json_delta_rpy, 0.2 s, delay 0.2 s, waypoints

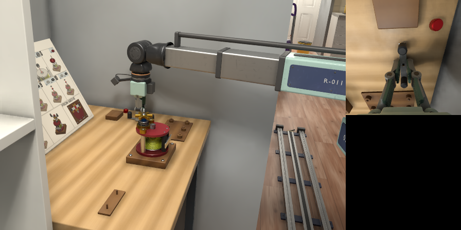R 767 -265 15, 0 0 -100, -13 -99 0, 14. Base. Camera 557 847 466, 8 -93 -36, -99 -10 4

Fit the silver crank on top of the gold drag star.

{"arm": {"position": {"x": -1.5, "y": 1.7, "z": 4.0}, "rotation": {"roll": -0.1, "pitch": 0.0, "yaw": -0.5}, "grip": 0.10}, "base": {"forward": -0.1, "left": -0.6, "turn_left": 0.0}}
